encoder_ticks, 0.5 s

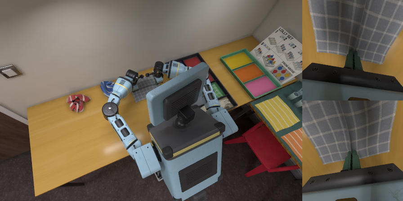R joints 128 19 -95 73 -85 87 -34, 610 -98 834, 0 0 -100, 100 -4 0, 2. L joints 128 19 -96 71 -85 87 -40, 618 108 834, 0 0 -100, -100 3 0, 2. Torso joints 297. Base. Camera -31 297 1943, 41 -23 -89, -41 -91 4
3507,2259,965,2880,1078,3043,1667,2,3508,2262,961,2854,1085,3043,1595,2,297,0,0,2048

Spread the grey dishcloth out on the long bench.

3548,2264,991,2887,1110,3094,1666,0,3552,2279,985,2893,1109,3087,1619,0,297,0,0,2048
